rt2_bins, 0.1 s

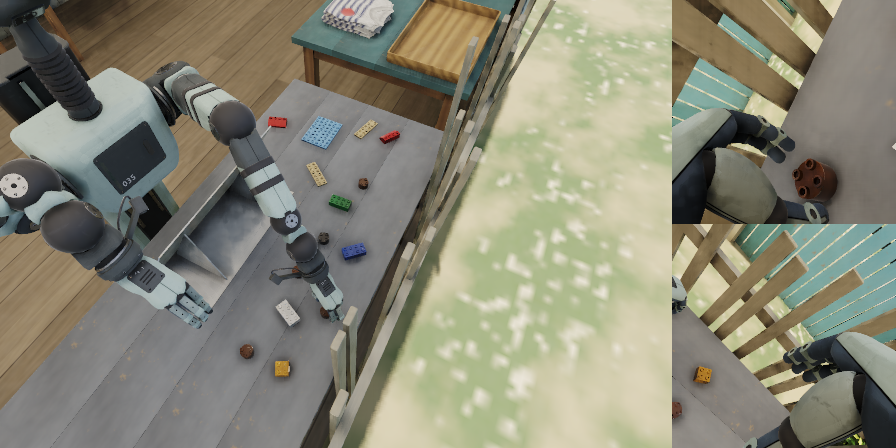R 499 -181 343, 0 0 -100, 100 8 0, 81, tips 13 -10 103, 18 89 104, 3 89 105, -11 90 102. L 650 22 38, 0 0 -100, -96 27 0, 49, tips 13 -8 105, 20 -70 105, 5 -69 105, -8 -34 55. Base. Camera 830 -220 945, -28 43 -86, 83 55 1

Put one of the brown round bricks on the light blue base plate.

0 128 128 128 128 128 128 0 128 128 128 128 128 128 128 128 128 128 128 128 128 127 125 128 128 128 125 128 128 128 128 129 128 128 128 128 128 128 128 128 128 128
